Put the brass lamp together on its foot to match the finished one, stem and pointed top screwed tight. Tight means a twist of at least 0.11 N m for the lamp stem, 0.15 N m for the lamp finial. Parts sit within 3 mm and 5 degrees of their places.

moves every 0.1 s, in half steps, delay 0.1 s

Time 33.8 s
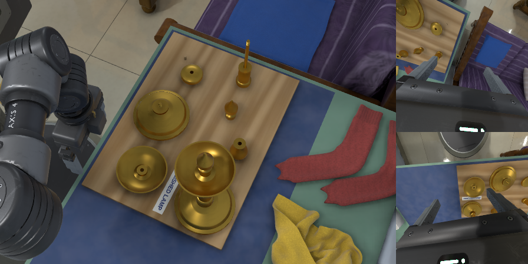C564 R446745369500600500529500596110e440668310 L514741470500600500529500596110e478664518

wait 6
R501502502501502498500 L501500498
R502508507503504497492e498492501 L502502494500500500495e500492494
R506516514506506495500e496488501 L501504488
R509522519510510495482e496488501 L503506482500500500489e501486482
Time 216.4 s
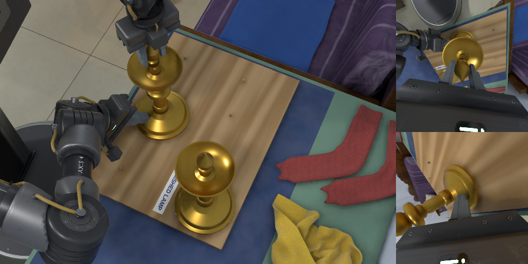C564 R467793408561569539442572462000e447724319 L475738413500600500583500555031e480650472

hold
L500500500
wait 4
L504502499
L506504500
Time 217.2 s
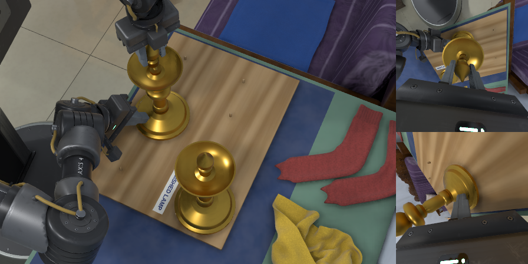C564 R467793408561569539442572463000e447724319 L475738413500600500583500555031e480651472

L506504502
L504504501
hold
hold
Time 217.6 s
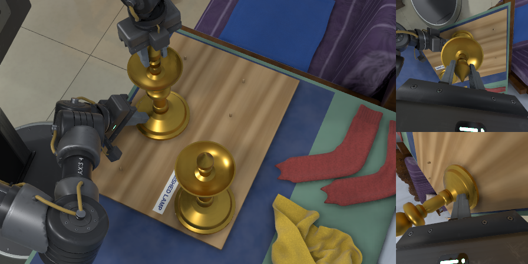C564 R467793408561569539442572463000e447724319 L476739413500600500583500555031e481651472

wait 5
L502500501
hold
hold
L502500501
hold
L502502501
hold
L500502500
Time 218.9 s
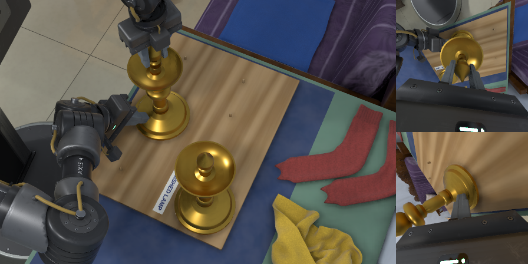C564 R467793408561569539442572463000e447724319 L476740413500600500583500555031e481651472

L500502500
L500504500
L500506500
hold
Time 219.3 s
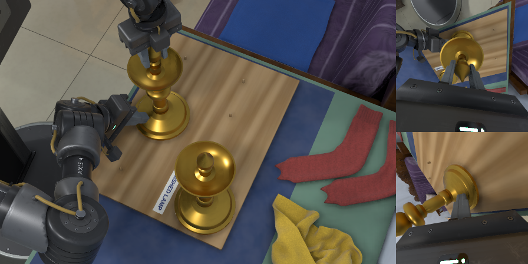C564 R467793408561569539442572463000e447724319 L476741414500600500583500555031e481652472

L502504501
hold
L502504499
L502504499
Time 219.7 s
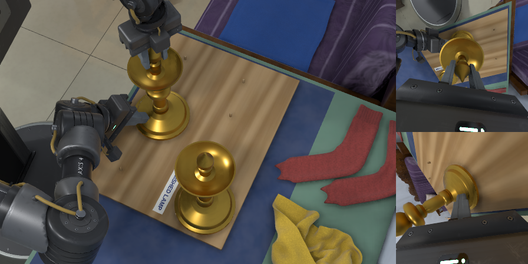C564 R467793408561569539442572463000e447724319 L476741414500600500583500555031e482653472

L502506499
hold
L501504498
L500504500
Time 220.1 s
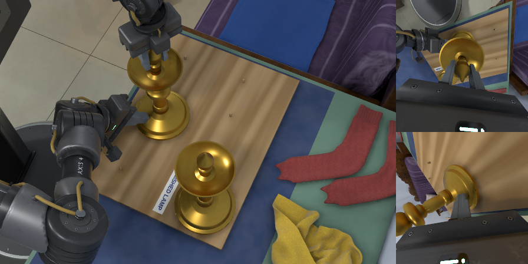C564 R467793408561569539442572463000e447724319 L476742413500600500583500555031e482653472

L502504501
L502504501
L502500501
hold
hold
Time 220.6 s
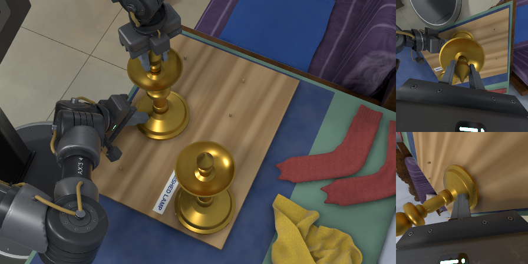C564 R467793408561569539442573463000e447724319 L476743413500600500583500555031e482654472

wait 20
L502500501500506500500
L502500501500518500500
L502500501500528500500
L502500501500534500500
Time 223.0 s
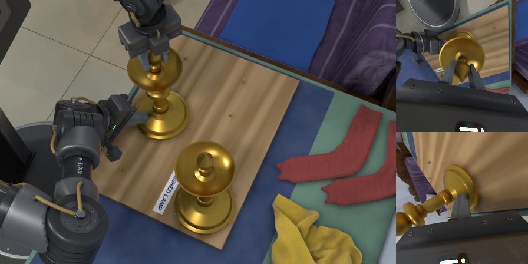C564 R467793408561569539442573463000e447724319 L476743413500600500589500546031e482654472

L502500501500534500500
L502500501500534500500
L502500501500534500500
L502500501500534500500
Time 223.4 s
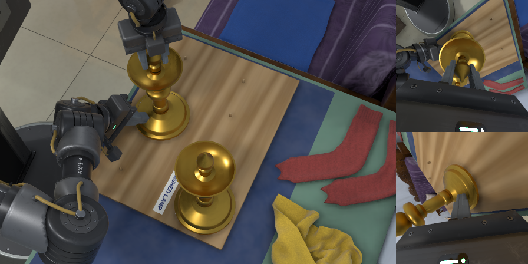C564 R467793408561569539442573463000e447724319 L476743413500600500596500527031e482653472

L502500501500534500500
L502500501500534500500
L502500501500534500500
L502500501500534500500
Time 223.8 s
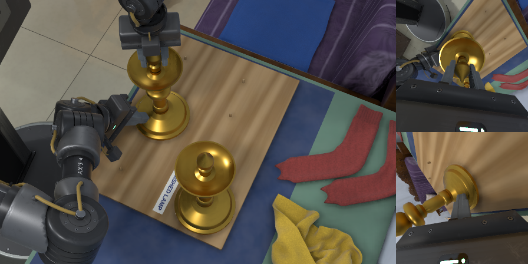C564 R467793408561569539442573463000e447724319 L476743413500600500600500501031e482653472

L504500501500534500500
L504500501500534500500
L504500501500534500500
L502500501500534500500
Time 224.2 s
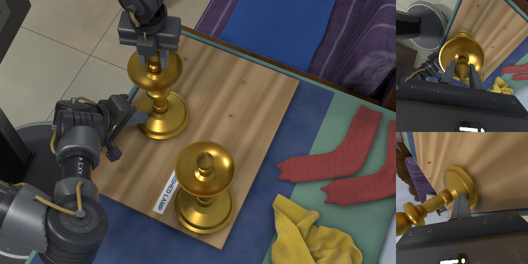C564 R467793408561569539442573463000e447724319 L476743413500600500598500481031e482653472

L502500501500534500500
L502500501500534500500
L502500501500528500500
L502500501500516500500
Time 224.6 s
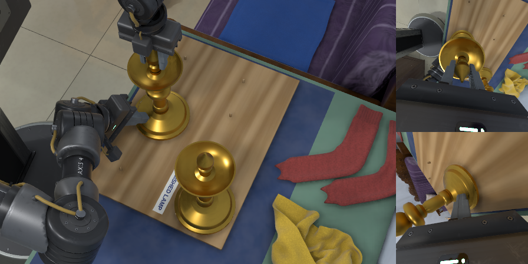C564 R467793408561569539442573463000e447724319 L476743413500600500591500459031e482653471

hold
hold
L504500501500504500500
L502500501500528500500
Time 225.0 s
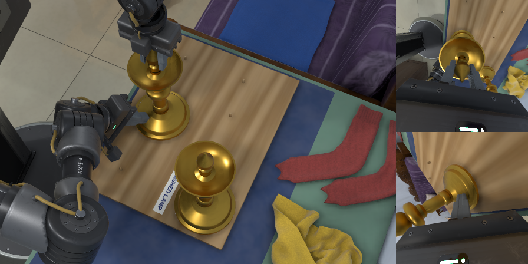C564 R467793408561569539442573463000e447724319 L476743413500600500589500454031e481652471

L502500501500558500500
L502500501500580500500
L502500501500586500500
L502500501500586500500
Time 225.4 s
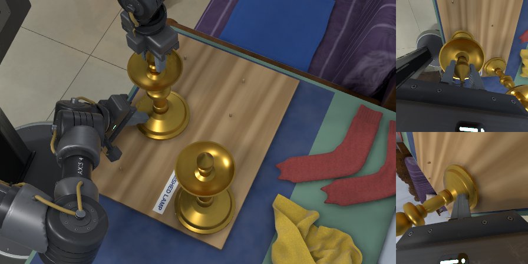C564 R467793408561569539442573463000e447724319 L476743413500600500565500424031e481652471

L502500501500586500500
L502500501500586500500
L502500501500586500500
L504500501500586500500
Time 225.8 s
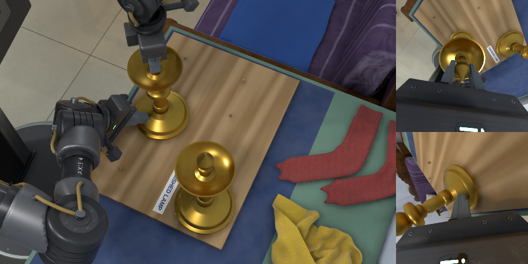C564 R467793408561569539442573463000e447724319 L476743413500600500505500400031e481651471

L504500501500586500500
L504500501500584500500
L504500501500584500500
L504500501500586500500
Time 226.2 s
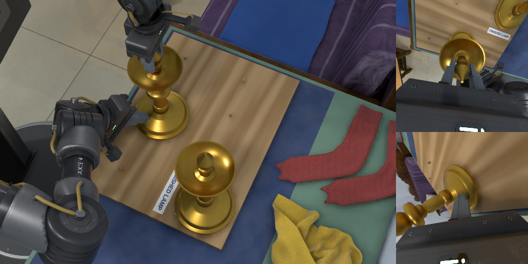C564 R467793408561569539442573463000e447724319 L476743414500600500456500410031e480651471

L502500501500586500500
L502500501500586500500
L502500501500586500500
L504500501500586500500
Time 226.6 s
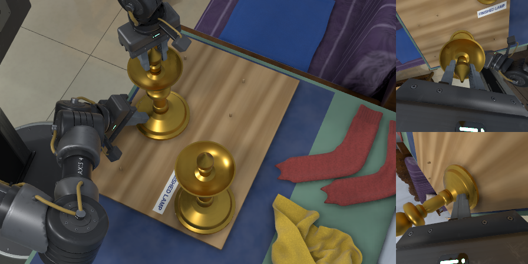C564 R467793408561569539442572463000e447724319 L476743414500600500410500456031e480650471

L504500501500586500500
L502500501500584500500
L502500501500584500500
L502500501500586500500
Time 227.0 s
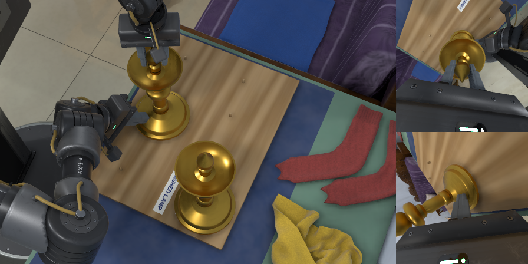C564 R467793408561569539442572463000e447724319 L476743414500600500401500512031e479649471

L502500501500586500500
L502500501500586500500
L502500499500586500500
L502500499500586500500
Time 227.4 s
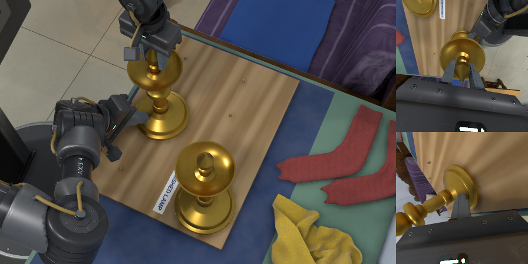C564 R467793408561569539442572463000e447724319 L476743414500600500419500559031e479649471

L502500499500586500500
L502500501500586500500
L502500501500586500500
L502500499500586500500
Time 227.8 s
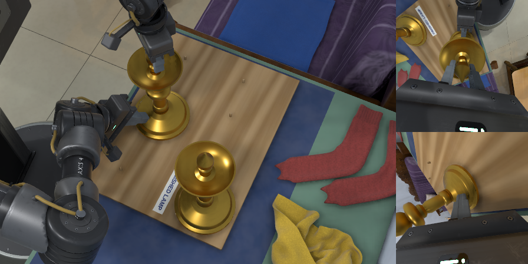C564 R467793408561569539442572463000e447724319 L476743414500600500465500594031e479648471

L502500499500582500500
L502500501500556500500
hold
L502500501500506500500
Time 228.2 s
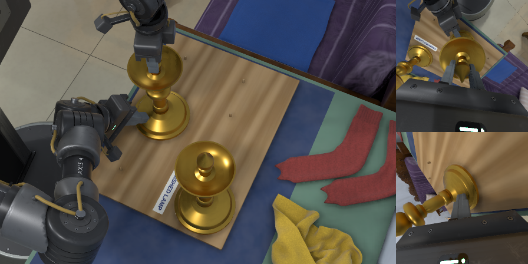C564 R467793408561569539442572463000e447724319 L476743414500600500511500599031e478647471

hold
hold
L502500501500500500517
hold
hold
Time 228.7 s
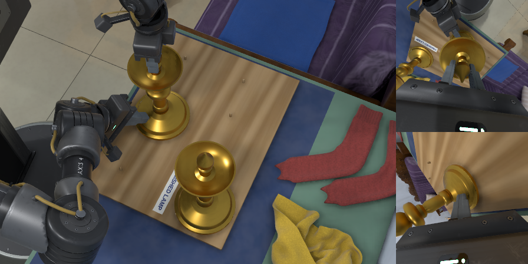C564 R467793408561569539442572463000e447724319 L476743414500600500512500599031e478647471

hold
hold
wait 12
L500502500500488500500
L500502500500464500500
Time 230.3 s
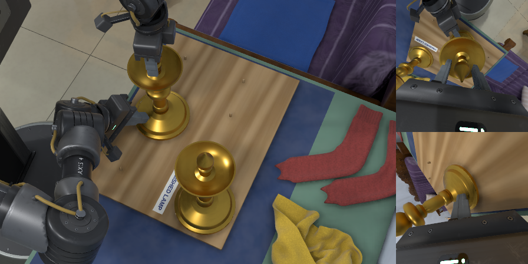C564 R467793408561569539442572463000e447724319 L476743414500600500511500599048e478647471

L500500500500442500500
L501500498500432500500
L501500498500432500500
L501500498500432500500
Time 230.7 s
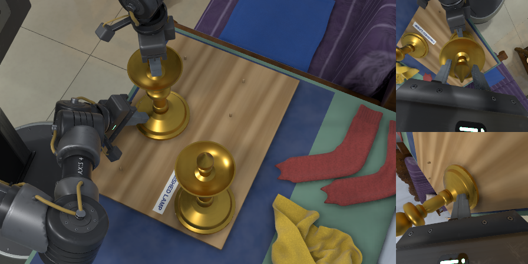C564 R467793408561569539442572463000e447724319 L476743414500600500479500598048e479648471

L502500501500432500500
L500502500500432500500
L502502501500432500500
L502500501500432500500
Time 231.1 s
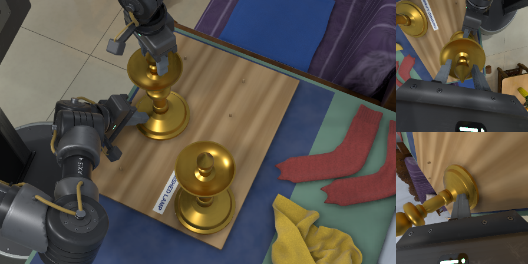C564 R467793408561569539442572463000e447724319 L476743414500600500438500578048e480650471

L500500500500432500500
L500500500500432500500
L500502500500432500500
L502500501498432499500
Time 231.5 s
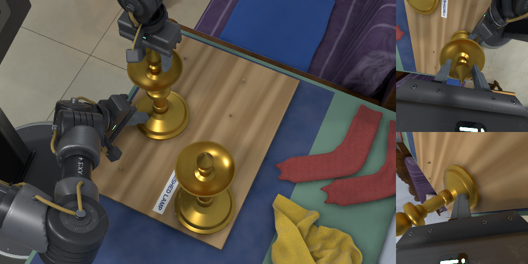C564 R467793408561569539442572463000e447724319 L476743414500600500409500542048e481651471

L501500498498432499500
L502500501500432500500
L502502501500432500500
L502502499500432500500
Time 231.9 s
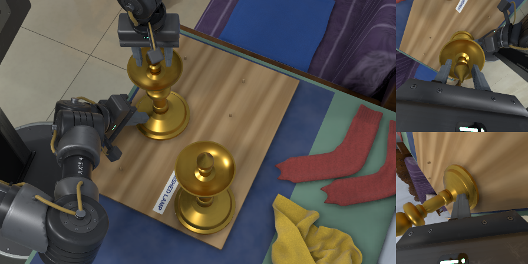C564 R467793408561569539442572463000e447724319 L476743414501600500400501491048e482654472

L502500501500432500500
L502500501499432502500
L500500500499432502500
L501502498500432500500
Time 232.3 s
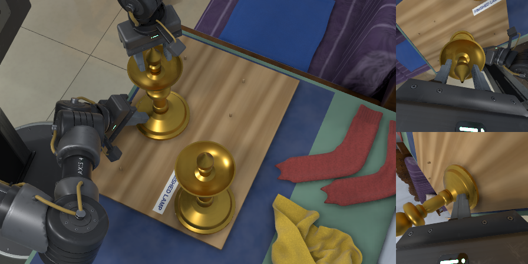C564 R467793408561569539442572463000e447724319 L476743414500600500415500447048e483655472

L502502499500432500500
L502502501500432500500
L502500501500432500500
L500500500500432500500
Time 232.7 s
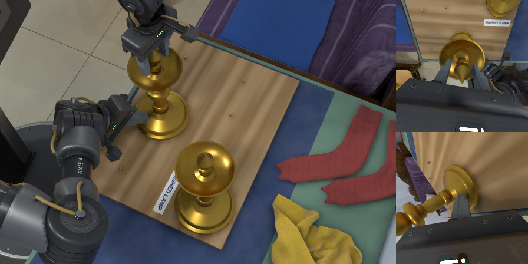C564 R467793408561569539442572463000e447724319 L476743413500600500443500418048e484657472

L500500500500432500500
L500500500500444500500
L501500498500468500500
hold
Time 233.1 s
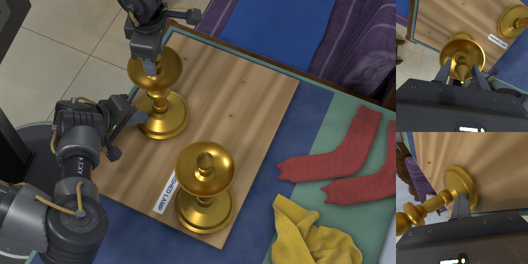C564 R467793408561569539442572463000e447724319 L476743413501600500486500401048e485658472

hold
L502502501
hold
hold
L502500501
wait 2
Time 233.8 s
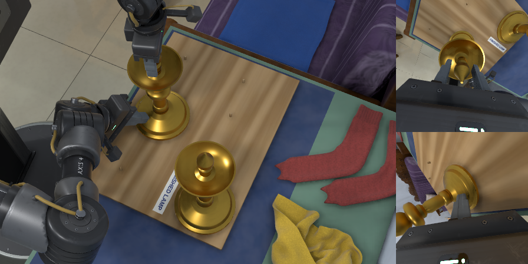C564 R467793408561569539442572463000e447724319 L476743413501600500488500401048e485658472

L502500501500500500492
hold
hold
L500502500500500500492
hold
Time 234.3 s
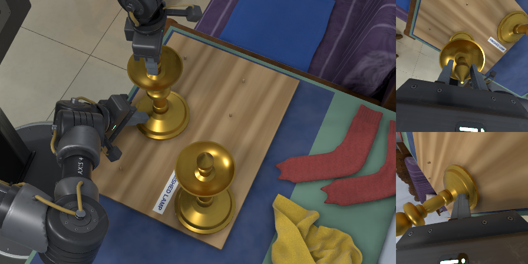C564 R467793408561569539442572463000e447724319 L476743413501600500488500401033e485658472

L501500498502500501492
L502500499
L502500501500500500492
hold
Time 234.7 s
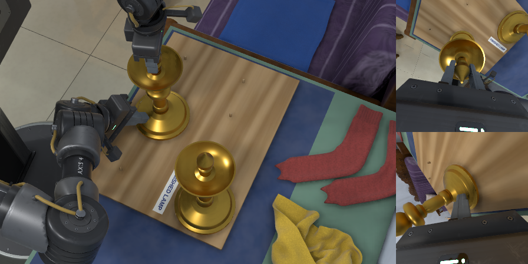C564 R467793408561569539442572463000e447724319 L476743413501600500488500401031e485658472

hold
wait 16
L502500499500514500500
L502500499500546500500
L502500501500574500500
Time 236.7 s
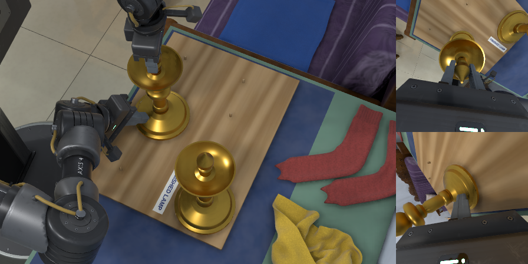C564 R467793408561569539442572463000e447724319 L476743413501600500486500401031e485658472

L502500501500586500500
L502500501500588500500
L502500501500588500500
L502500501500588500500
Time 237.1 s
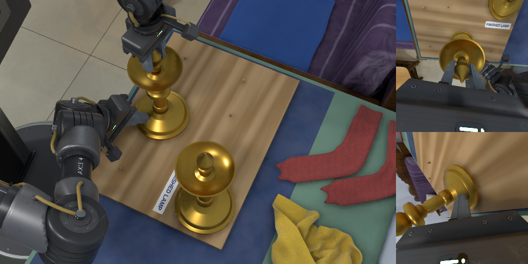C564 R467793408561569539442572463000e447724319 L476743413501600500431500427031e484658472

L502500501500588500500
L502500501500588500500
L502500501500588500500
L502500501500588500500
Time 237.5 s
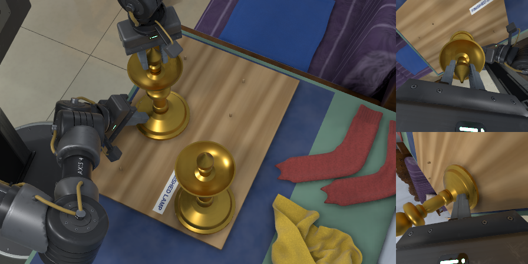C564 R467793408561569539442572463000e447724319 L476743413500600499402500479031e484657473

L502500501502588501500
L502500501502588501500
L502500501500588500500
L501500498500586500500
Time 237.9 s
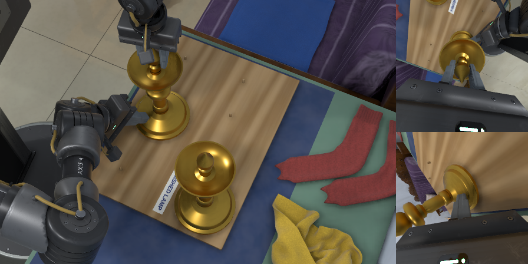C564 R467793408561569539442572463000e447724319 L476743414500600500405500531031e484656472

L501500498500586500500
L501500498500588500500
L502500499500590500500
L502500499500588500500
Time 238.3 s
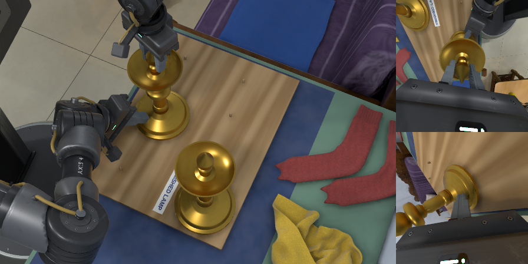C564 R467793408561569539442572462000e447724319 L476743414500600500444500583031e483655472

L502500501500588500500
L500500500500588500500
L500500500500574500500
L502500499500542500500
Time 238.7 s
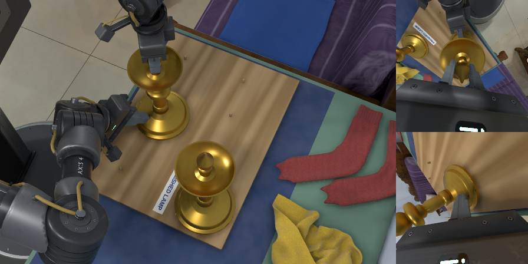C564 R467793408561569539442572463000e447724319 L476743414500600500500500600031e483655472

hold
L502500499500502500500
hold
L502500499500500500517
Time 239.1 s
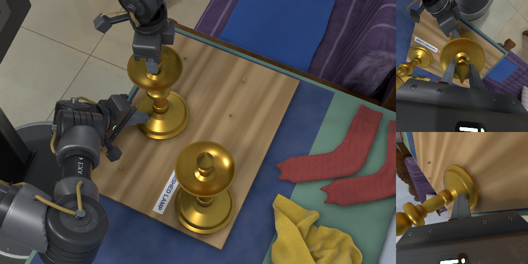C564 R467793408561569539442572462000e447724319 L476743414500600500512500599031e483655472

hold
hold
hold
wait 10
L500502500500488500500
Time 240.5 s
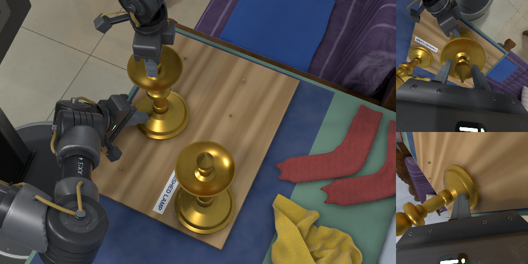C564 R467793408561569539442572463000e447724319 L476743413500600500512500599048e483654472

L500502500500464500500
L500500500500442500500
L502500501500434500500
L502500501500432500500
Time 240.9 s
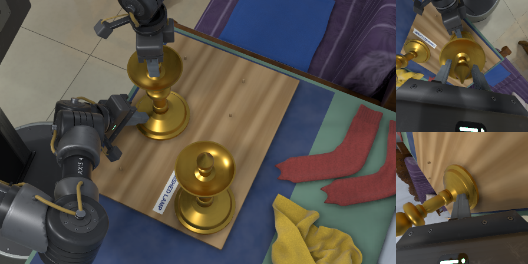C564 R467793408561569539442572463000e447724319 L476743414500600500491500600048e483655472

L502502501500432500500
L502500501500432500500
L500500500500432500500
L500500500500432500500
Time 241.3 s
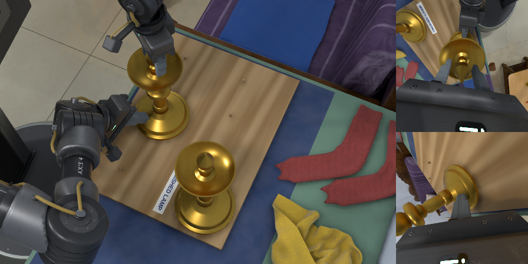C564 R467793408561569539442572463000e447724319 L476743414500600500443500582048e484657472

L500502500500432500500
L502502499500432500500
L502500499500432500500
L502500499500432500500
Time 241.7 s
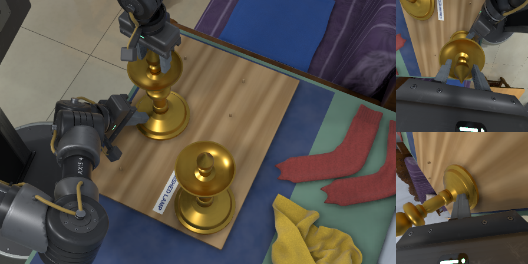C564 R467793408561569539442572463000e447724319 L476743414500600500415500552048e485658472

L500500500500432500500
L500502500500432500500
L502502501498432499500
L502500501498432499500
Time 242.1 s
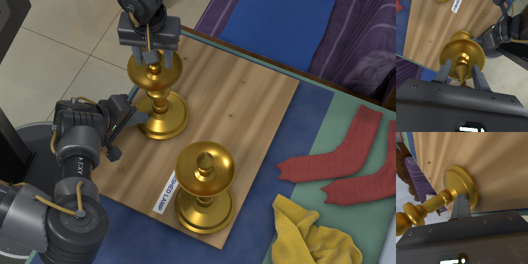C564 R467793408561569539442572463000e447724319 L476743413500600500400500503048e486660472

L502500501500432500500
L502500501500432500500
L500502500500432500500
L500500500500432500500
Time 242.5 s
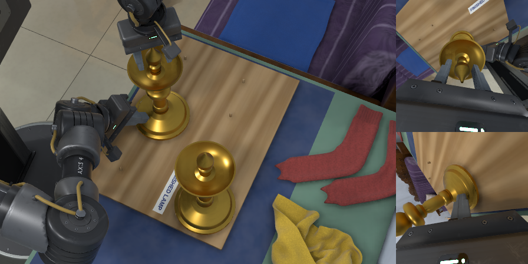C564 R467793408561569539442572463000e447724319 L476743413501600500407501463048e486661472

L502500501500432500500
L502500499500432500500
L502502499499432502500
L502502501499432502500
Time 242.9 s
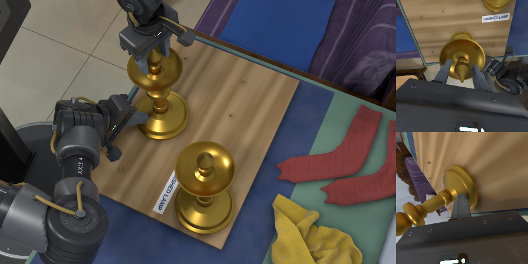C564 R467793408561569539442572463000e447724319 L476743413501600500434501425048e487663472

L502500501500430500500
L502500501500430500500
L500500500500444500500
L500502500500468500500
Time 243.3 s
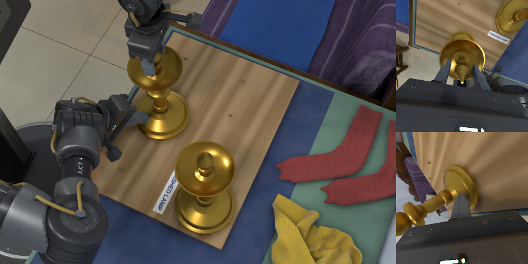C564 R467793408561569539442572463000e447724319 L476743413500600500480500402048e487665472

hold
hold
hold
hold
hold
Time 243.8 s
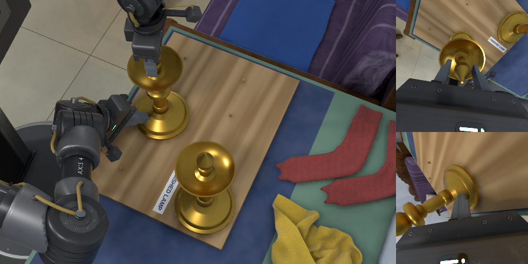C564 R467793408561569539442572463000e447724319 L476743413501600500488500401048e487665472

hold
L502500499500500500492
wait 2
L500500500500500500492
hold
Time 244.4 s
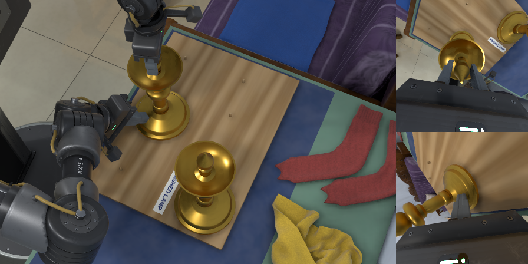C564 R467793408561569539442572463000e447724319 L476743413501600500488500401034e487665472

L502500501500500500492
hold
L502502501500500500492
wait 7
L502500501
hold
hold
hold
